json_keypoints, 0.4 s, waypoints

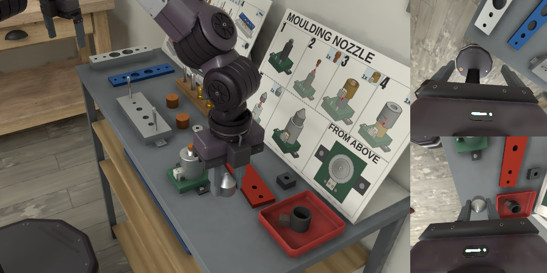R 116 -711 106, 0 0 -100, 85 -52 0, 33. L 374 -31 129, 0 0 -100, 0 -100 0, 110. Base. Camera -350 -953 611, 68 42 -60, 53 -85 1
{"right": {"points": [116.3, -711.0, 226.1, 93.7, -697.5, 106.0, 139.2, -725.4, 106.1]}, "left": {"points": [374.5, -31.7, 248.6, 374.2, -96.4, 128.5, 374.2, 33.6, 128.8]}, "base": [0.0, 0.0, 0.000]}

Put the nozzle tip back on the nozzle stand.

{"right": {"points": [174.9, -612.9, 252.7, 154.9, -600.4, 132.7, 195.4, -625.3, 132.7]}, "left": {"points": [374.1, -31.5, 248.8, 373.9, -96.4, 128.7, 373.9, 33.6, 128.8]}}
